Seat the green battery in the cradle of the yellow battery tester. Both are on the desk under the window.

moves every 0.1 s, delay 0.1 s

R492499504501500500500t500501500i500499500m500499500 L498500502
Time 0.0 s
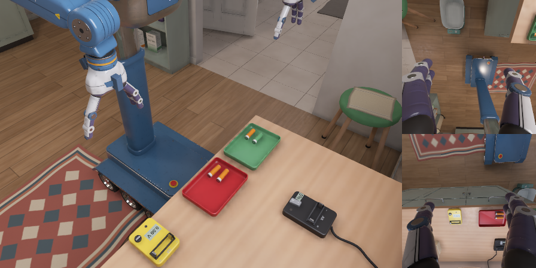C544 R449621389495600501561502579126t500425646i512574647m488574647e380541432 L576621508500600500438500422126t500575645i512426647m488426647e520514553

R493499506502505501500t500505500i500495500m500495500 L499499501
R501503507501510500500t500506500i500494500m500494500
R513507511500514500500t500509500i500494500m500494500
R523510515500517499500t500508503i500494502m500494502 L499499502
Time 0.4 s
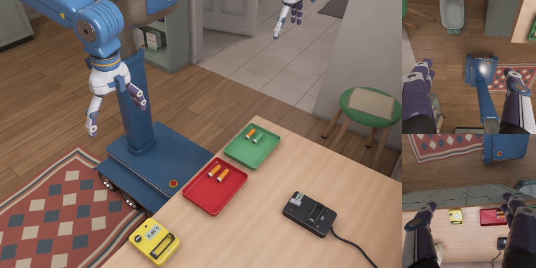C544 R452622391495600503570501571119t500432646i512567647m488567647e385537432 L576621508500600500438500422126t500575645i512426647m488426647e520514553

R533513517500518499500t500503500i500496500m500496500
R540517519499518499500t500508499i500490499m500490499
R544519520499518499500
R547521521499518498500t500507499i500491499m500491499
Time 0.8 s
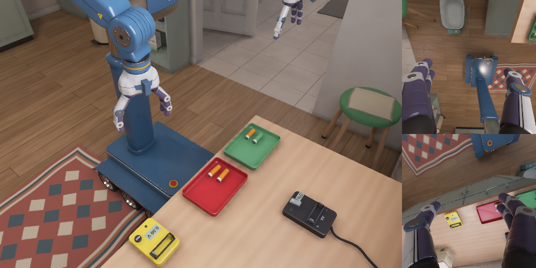C544 R469629398495600503586502551100t500441646i512558647m488558647e410524436 L576621508500600500438500422126t500575645i512426647m488426647e519514553

R548520521499518498500t500506500i500489500m500489500
R548519521499518498500t500506500i500488500m500488500
R547519521500518498500t500507500i500488500m500488500
R547519522500518497500t500507500i500488500m500488500
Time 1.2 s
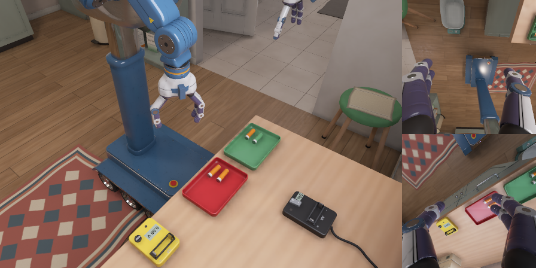C544 R489638407496600503596503528081t500448646i512545647m488545647e440523444 L576621508500600500438500422126t500575645i512426647m488426647e519514553

R548519522499518497500t500508500i500488500m500488500
R547518521499517498500t500508500i500488500m500488500
R548519521500518498500t500509500i500488500m500488500
R548519521500518498500t500508500i500488500m500488500
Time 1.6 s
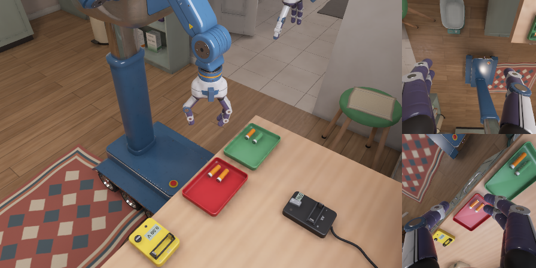C544 R510646415498600502600502502058t500457646i512532647m488532647e462530454 L576621508500600500438500422126t500575645i512426647m488426647e519514553

R548519521500518498500t500511500i500488500m500488500
R547520522500517498500t500512500i500488500m500488500
R545522522500518498500t500512500i500495500m500495500
R543523521500518498500t500513500i500495500m500495500
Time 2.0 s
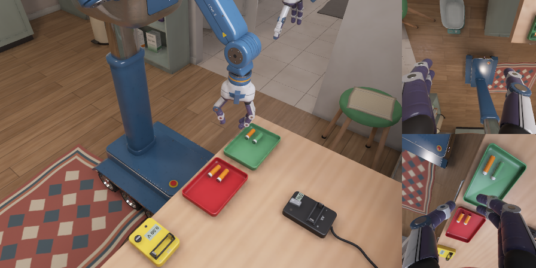C544 R529655424499600501597502477032t500470646i512519647m488519647e476543462 L576621508500600500438500422126t500575645i512426647m488426647e519514553

R537522519500518499500t500513500
R529520515499517499500t500507498i500492498m500492498
R522517512499516499500t500505500i500499500m500499500
R514513509500515499500t500502500 L498499501
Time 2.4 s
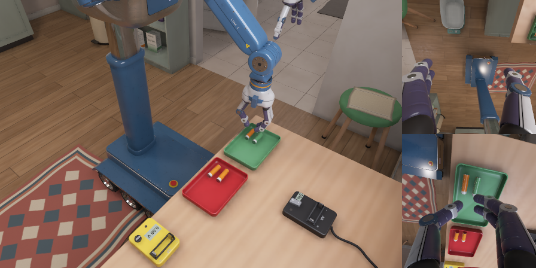C544 R543665430499600500588501453016t500481645i512514646m488514646e484556464 L576621508500600500438500422126t500575645i512426647m488426647e519514553

R507508507500512499500
R502505505500508499500
R499502504500504499500
R498500504
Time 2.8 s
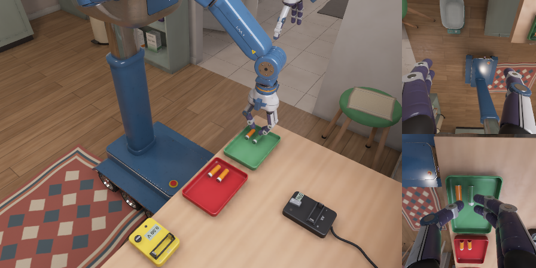C544 R545668431499600500581501442017t500482646i512516647m488516647e485560465 L576621508500600500438500422126t500575645i512426647m488426647e519514553

hold
hold
hold
hold
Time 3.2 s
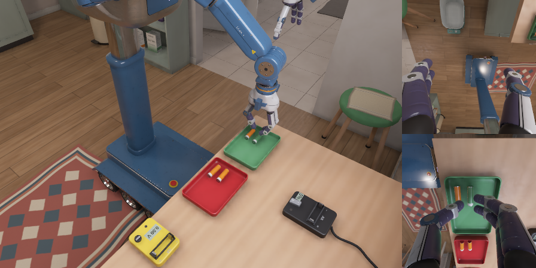C544 R546668431500600500581500442017t500482646i512516647m488516647e485560465 L576621508500600500438500422126t500575645i512426647m488426647e519514553

hold
R496499504
R495499504
R495499504
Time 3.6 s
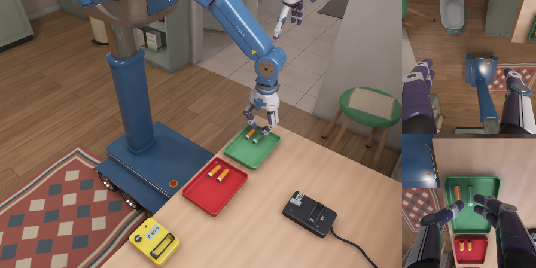C544 R546667431500600500581500442017t500482646i512516647m488516647e485560465 L576621508500600500438500422126t500575645i512426647m488426647e519514553

hold
hold
R496506503500501500500
R495513502500502500500
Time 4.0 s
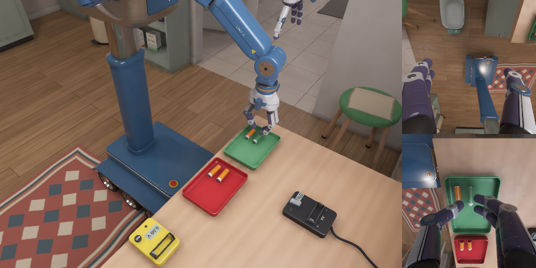C544 R546668431500600500581500441017t500482646i512516647m488516647e485560464 L576621508500600500438500422126t500575645i512426647m488426647e519514553

R495517502501502500500
R495516502
R495515504
R495514505500500501500
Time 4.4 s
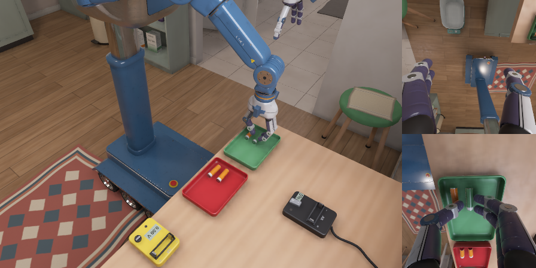C544 R546675430500600501580500440017t500482646i512516647m488516647e485566463 L576621508500600500438500422126t500575645i512426647m488426647e519514553

R494513505
R493511504
R492508505501500501500
Rt500505500i500495500m500495500
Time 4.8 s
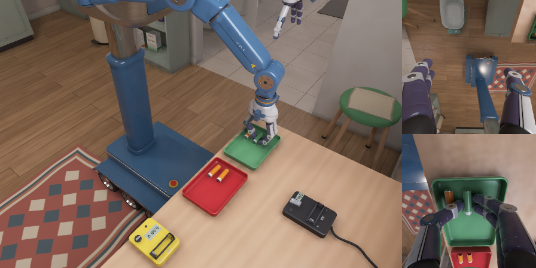C544 R547677430500600500580500440017t500482645i512516646m488516647e486570462 L576621509500600500438500422126t500575645i512426647m488426647e520514553

hold
Rm500495500
Rt500505500i500495500m500495500
Rt500501500i500498500m500499500
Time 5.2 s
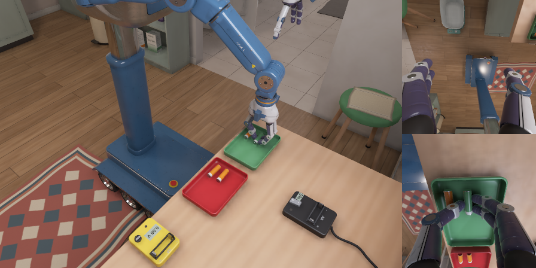C544 R547677429500600500580500440011t500484646i512512647m488512647e486570462 L576621509500600500438500422126t500575645i512426647m488426647e520514553

Rt500504499i500498499m500498499
Rt500507497i500496498m500495498
Rt500509496i500494497m500494497
hold
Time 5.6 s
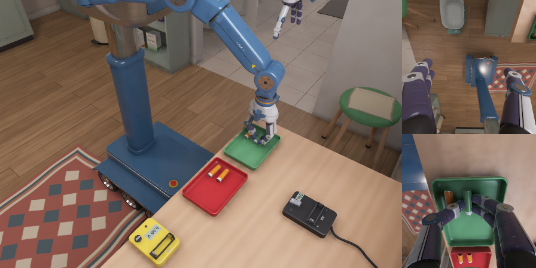C544 R547677429500600500580500440009t500485645i512511646m488511646e486570462 L576621509500600500438500422126t500575645i512426647m488426647e520514553

R491507506t500509497i500494498m500494498
R491504506
R491500506
R491493506501500501500
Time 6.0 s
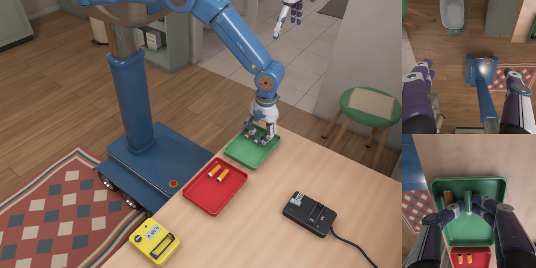C544 R547677429500600500580500440008t500486645i512511646m488512646e486569462 L576621508500600500438500422126t500575645i512426647m488426647e519514553

R491484504
R489474500500500499500
R486470495500500498500
R479472484499500497500
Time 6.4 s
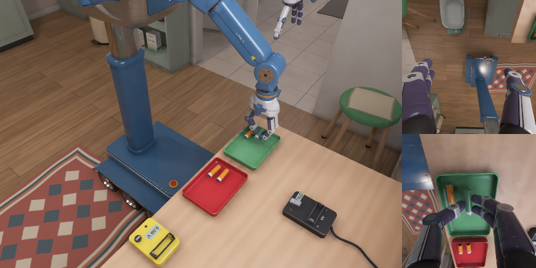C544 R546667427503600499579497439008t500486645i512511646m488512647e484560463 L576621508500600500438500422126t500575645i512426647m488426647e519514553

R471479473499500497500
R465489464499501496500
R463495458499501495500
R462498457498501495500
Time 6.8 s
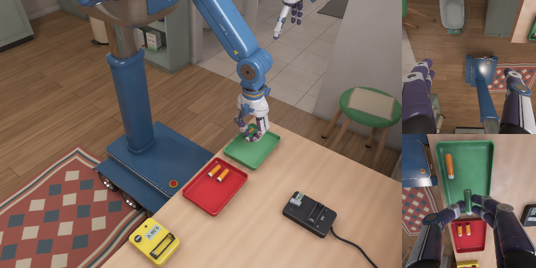C544 R534662412509600498578492438008t500486645i512511646m488512647e475550453 L576621508500600500438500422126t500575645i512426647m488426647e520514553

R462499458498501495500
R462499458497501495500
R461499456497501495500
R461499456497501496500
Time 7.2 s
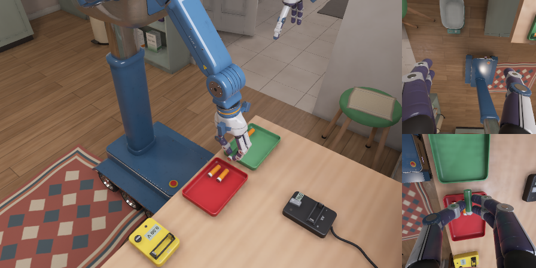C544 R519662394516599495577484438008t500486645i512511646m488512647e462548440 L576621508500600500438500422126t500575645i512426647m488426647e520514553

R462499457497501496500
R461498457497501496500
R460497458497501496500
R460497458498501496500
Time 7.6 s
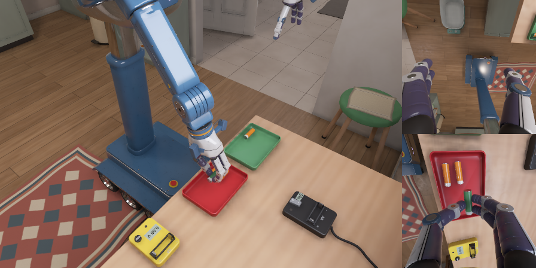C544 R504662375523597493575477438008t500486645i512511646m488512647e447550428 L576621508500600500438500422126t500575645i512426647m488426647e520514553

R460498458498501496500
R460499459497502496500
R460499460497502496500
R460499459497501495500
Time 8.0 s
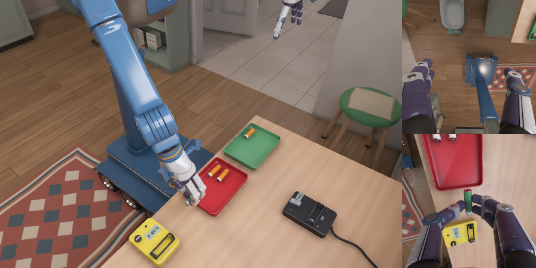C544 R489662357530595490572471437008t500486645i512511646m488512647e434556421 L576621508500600500438500422126t500575645i512426647m488426647e520514553

R464500463498501495500
R469502467497502496500
R475503474497502497500
R481503481498501497500
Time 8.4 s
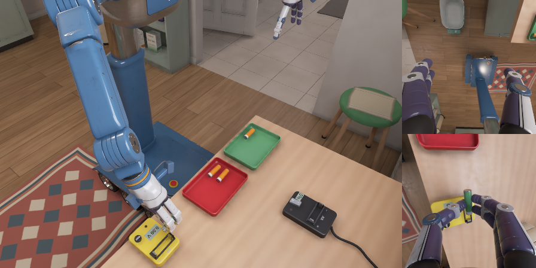C544 R478664342536592487569464437008t500486645i512511646m488512647e428566417 L576621508500600500438500422126t500575645i512426647m488426647e519514553

R486502488
R491501495499501499500
R493500500
R494498503499501500500
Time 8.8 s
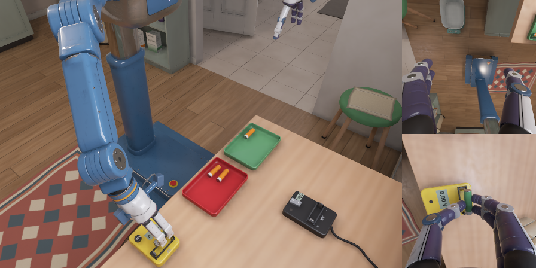C544 R476666337538591487568462438008t500486645i512511646m488512647e429572416 L576621508500600500438500422126t500575645i512426647m488426647e519514553

R494497504
hold
hold
hold
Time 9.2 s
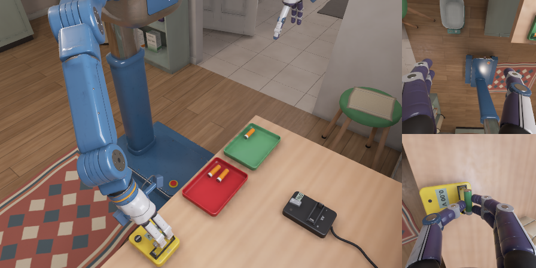C544 R475666337538591487568462438008t500486645i512511646m488512647e429573416 L576621508500600500438500422126t500575645i512426647m488426647e519514553

R495500504
R495503503
R495505504
R495505505
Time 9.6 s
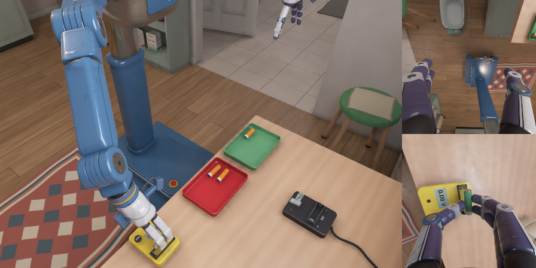C544 R476668336538591487568462438008t500486645i512511646m488512647e430576416 L576621508500600500438500422126t500575645i512426647m488426647e519514553

R495505507
R495503507
R492501505
R491499504499501501500
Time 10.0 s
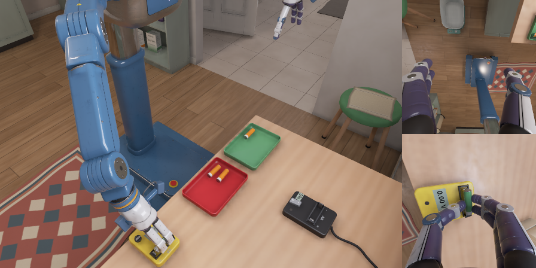C544 R475671336538591487569462438008t500486645i512512646m488512647e430579416 L576621508500600500438500422126t500575645i512426647m488426647e519514553

R493499505498500505500
R495500506497500509500
R496502507497500511500t500507497i500492497m500492497
R496504509497501511500
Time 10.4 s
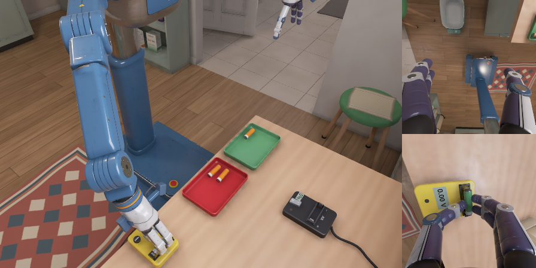C544 R475671335529594484572467439008t500487645i512512647m488512647e433579417 L576621509500600500438500422126t500575645i512426647m488426647e520514553

R495504509498501508500
hold
hold
hold
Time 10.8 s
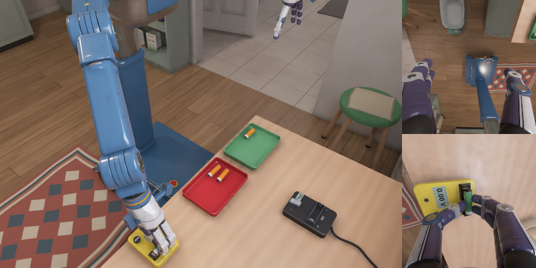C544 R475671335523596482574470440008t500487645i512512647m488512647e435579417 L576621509500600500438500422126t500575645i512426647m488426647e520514553

R493504510
hold
R493505509
R494505509t500504499i500494498m500494498
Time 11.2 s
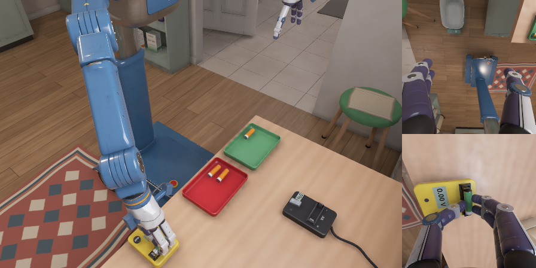C544 R475671335523595482574470440008t500487644i512512647m488512647e435579417 L576621509500600500438500422126t500575645i512426647m488426647e520514553

R494505510t500501500i500498499m500498499
Rt500499500i500501500m500501500
R493505510t500497501i500502500m500502500
Rt500497501
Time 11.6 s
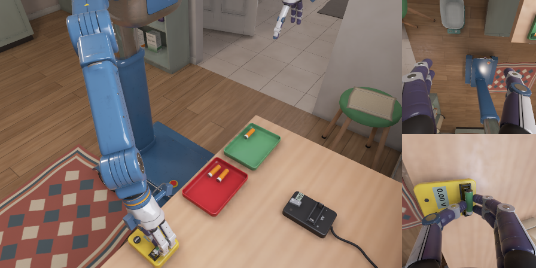C544 R475671335523596482574470440010t500487643i512515647m488514647e436579417 L576621509500600500438500422126t500575645i512426647m488426647e520514553

hold
R493503510t500496501
R492498510i500499499
R492491510t500495502i500498499m500493499
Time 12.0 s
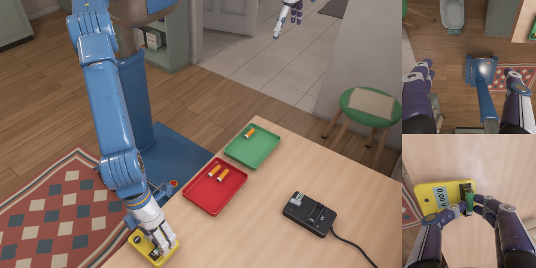C544 R475671335523596482574471440011t500487643i512516647m488515647e435578417 L576621508500600500438500422126t500575645i512426647m488426647e520514553

R492489509t500497502i500497499m500497499
Rt500503500i500495499m500495498
R493499511t500508498i500493498m500495498
R493503510t500504500i500496500m500496500
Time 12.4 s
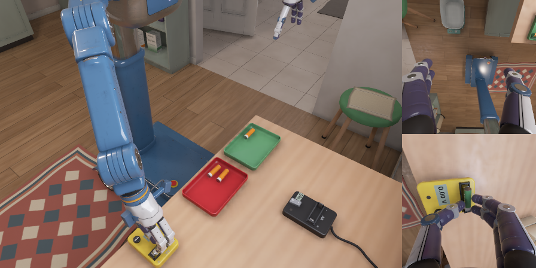C544 R475669336523596482574470440006t500487644i512511646m488509646e434574417 L576621508500600500438500422126t500575645i512426647m488426647e519514553

R493505509t500503501i500497501
R493506509i500503501m500498501
R493505509t500503501m500497501
R493503509t500504500
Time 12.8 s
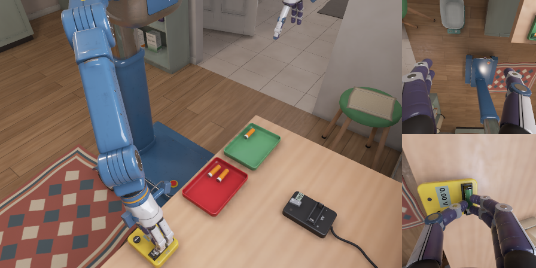C544 R474671336523596482574470440002t500490645i512511646m488507646e434576417 L576621508500600500438500422126t500575645i512426647m488426647e519514553

R494501509t500505500m500501500
Rt500501499i500498500m500499499
Rt500503498i500496499m500496498
hold
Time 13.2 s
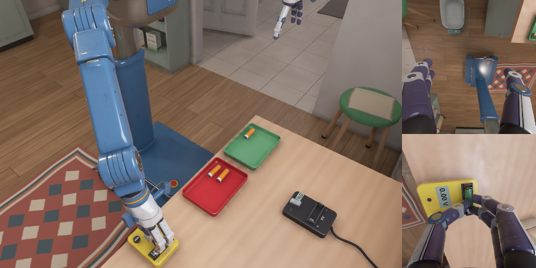C544 R474671336523595481574470440000t500493645i512511646m488506646e434576417 L576621508500600500438500422126t500575645i512426647m488426647e519514553

R493500509i500497499
R492495509
R491488509
R489478508t500497500i500503500m500502500
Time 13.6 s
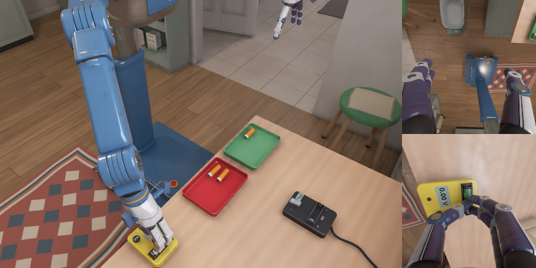C544 R474669336523595482574470440000t500494644i512508645m488504646e433573417 L576621508500600500438500422126t500575645i512426647m488426647e520514553

R487472510500501501500t500494501i500504501m500506500
R487469512t500480502i500517502m500521501
R487469512t500489502i500506501m500509501
R488474508t500484501i500514501m500517501
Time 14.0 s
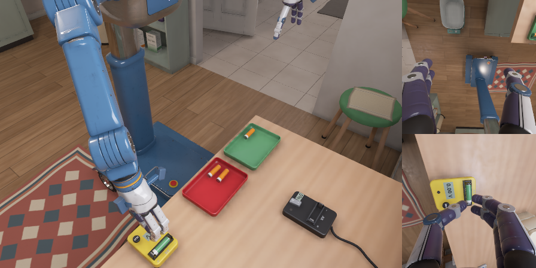C544 R471658339523595481574470440020t500481646i512518647m488517647e426561417 L576621508500600500438500422126t500575645i512426647m488426647e520514553

R490482505t500479500i500521500m500522500
R492488504t500472500i500529500m500529500
R494492504
Rt500488499i500513499
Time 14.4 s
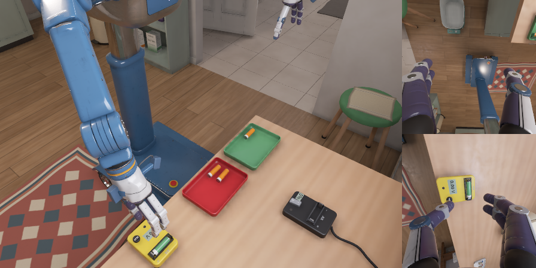C544 R470653340523596482574471440070t500456646i512543647m488542647e423557418 L576621508500600500438500422126t500575645i512426647m488426647e520514553

hold
hold
hold
hold
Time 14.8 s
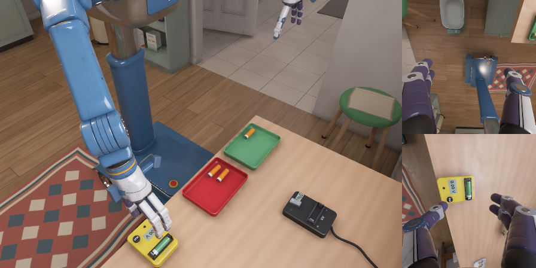C544 R470653340523596482574471440079t500451645i512547647m488547647e423557418 L576621508500600500438500422126t500575645i512426647m488426647e519514553

hold
hold
hold
hold
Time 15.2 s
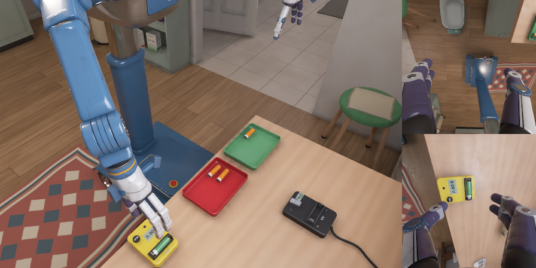C544 R470653340523596482574471440079t500451645i512548647m488547647e423557418 L576621508500600500438500422126t500575645i512426647m488426647e519514553

hold
hold
hold
hold
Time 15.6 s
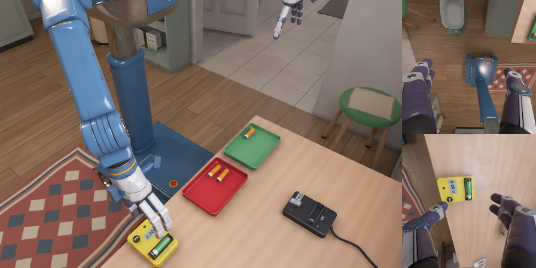C544 R470653340523596482574471440079t500451645i512548647m488547647e423557418 L576621508500600500438500422126t500575645i512426647m488426647e519514553

hold
hold
